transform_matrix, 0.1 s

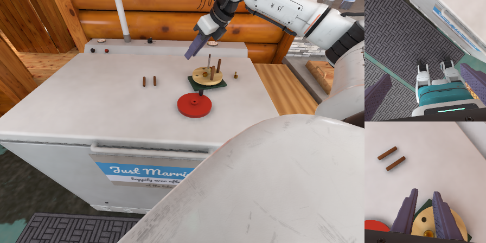R 539 -518 132, 57 6 -82, 9 -100 -1, 28. L 367 65 411, 0 0 -100, 0 -100 0, 128. Base. Head -45 47. Camera 126 -56 398, 48 -48 -73, -71 -71 0
right matrix: 0.816 0.095 0.570 0.539 0.071 -0.995 0.064 -0.518 0.573 -0.012 -0.819 0.132; gripper: 0.028
left matrix: 1.000 0.000 -0.001 0.367 0.000 -1.000 -0.001 0.065 -0.001 0.001 -1.000 0.411; gripper: 0.128
base: 0.000 0.000 0.000
head: -0.785 0.819

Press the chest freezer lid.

right matrix: 0.766 0.316 0.560 0.512 0.240 -0.948 0.207 -0.552 0.596 -0.025 -0.802 0.150
left matrix: 1.000 0.000 0.000 0.367 0.000 -1.000 0.000 0.065 0.000 0.000 -1.000 0.411
head: -0.782 0.818
